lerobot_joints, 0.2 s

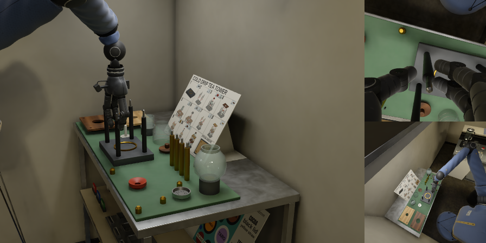R joints 125 36 -118 126 -69 19 66, 615 -151 174, 0 0 -100, -34 94 0, 26, tips 0 -25 177, 15 23 178, -15 24 178. Torso joints 600. Base. Camera 482 -1605 643, 24 92 -31, 97 -25 1
{"j1.pos": 124.8, "j2.pos": 35.8, "j3.pos": -117.8, "j4.pos": 125.7, "j5.pos": -68.9, "j6.pos": 18.7, "j7.pos": 66.4, "grip.pos": 17, "thumb_x.pos": 0.0, "thumb_y.pos": -24.7, "thumb_z.pos": 176.9, "index_x.pos": 15.2, "index_y.pos": 23.4, "index_z.pos": 178.0, "middle_x.pos": -15.2, "middle_y.pos": 24.0, "middle_z.pos": 177.8, "t1.pos": 600.3, "forward.pos": 0.0, "left.pos": 0.0, "turn_left.pos": 0.0}

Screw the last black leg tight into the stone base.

{"j1.pos": 125.4, "j2.pos": 35.4, "j3.pos": -118.8, "j4.pos": 125.6, "j5.pos": -67.9, "j6.pos": 18.7, "j7.pos": 42.6, "grip.pos": 17, "thumb_x.pos": 0.0, "thumb_y.pos": -25.6, "thumb_z.pos": 176.8, "index_x.pos": 15.2, "index_y.pos": 23.2, "index_z.pos": 178.0, "middle_x.pos": -15.2, "middle_y.pos": 23.9, "middle_z.pos": 177.8, "t1.pos": 601.2, "forward.pos": 0.0, "left.pos": 0.0, "turn_left.pos": 0.0}
